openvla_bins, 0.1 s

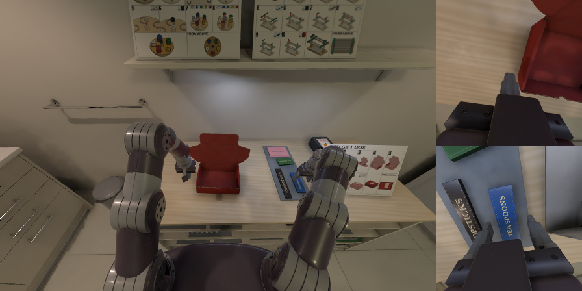R 495 199 867, 0 65 76, 100 2 -2, 72. L -164 168 811, 0 64 77, 100 2 -1, 0. Base. Camera 801, 0 -72 -69

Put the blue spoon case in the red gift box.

127 134 135 128 129 129 182 128 128 128 128 128 128 1 128 128 128
